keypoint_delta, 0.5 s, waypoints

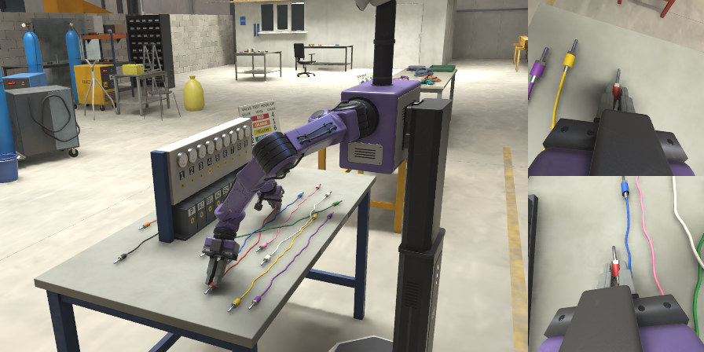R 35 703 1811, 24 76 60, 93 0 -37, 15. L -162 703 1212, -22 77 -60, -94 0 35, 14. Base. Camera 729, -1 30 95, 100 2 0

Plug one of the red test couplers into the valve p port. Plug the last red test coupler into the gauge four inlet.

R497400478460501499436501523 L508400549470501531437501528 B501500500
